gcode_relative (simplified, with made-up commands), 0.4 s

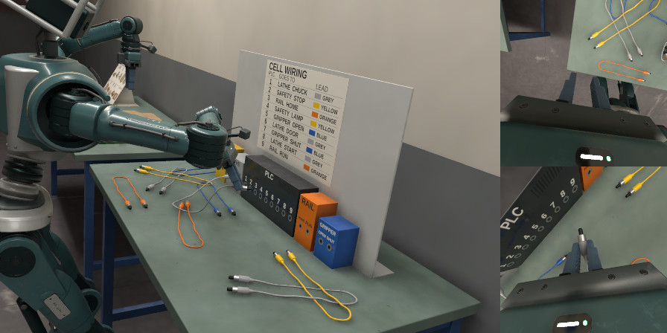R 503 -210 130, 41 -30 -86, -57 -82 1, 13. L 328 360 314, 0 0 -100, 0 -100 0, 28. Base. Camera -102 -1300 572, 48 83 -29, 88 -47 11

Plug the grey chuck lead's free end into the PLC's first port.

T1 G91 G1 X13.2 Y92.3 Z-3.6 A0.2 B0.4 C15.1 S0.0
